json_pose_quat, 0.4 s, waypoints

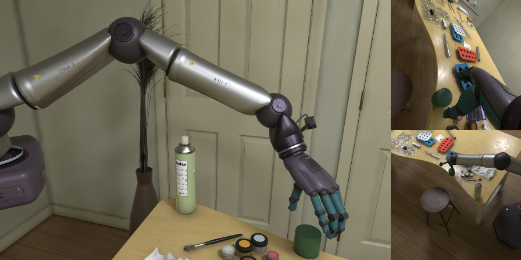R 651 -393 94, 0 0 -100, 17 -98 0, 88, tips 15 -5 124, 21 98 126, 4 98 125, -12 98 122, -28 99 105. Camera 185 -771 465, 43 85 -31, 89 -45 -1
{"arm": {"position": [0.651, -0.393, 0.094], "rotation": [0.001, 0.996, 0.087, -0.002], "gripper": 0.088, "thumb": [0.015, -0.005, 0.124], "index": [0.021, 0.098, 0.126], "middle": [0.004, 0.098, 0.125], "ring": [-0.012, 0.098, 0.122], "little": [-0.028, 0.099, 0.105]}}

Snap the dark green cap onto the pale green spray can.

{"arm": {"position": [0.655, -0.382, 0.070], "little": [-0.028, 0.099, 0.106]}}
